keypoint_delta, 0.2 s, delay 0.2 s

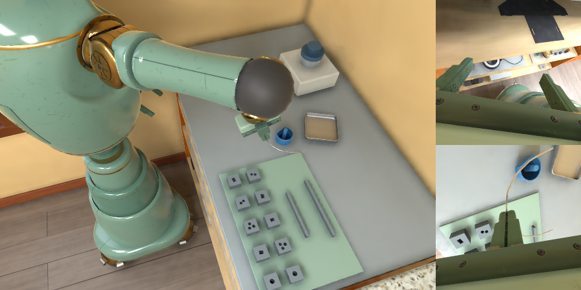R 132 780 555, 31 95 10, 91 -32 27, 1. L -253 983 859, 73 65 -19, -16 -11 -98, 110. Base. Camera 1787, 0 83 56, 100 1 0

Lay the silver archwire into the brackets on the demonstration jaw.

R486499554499501499491504497 B500500500
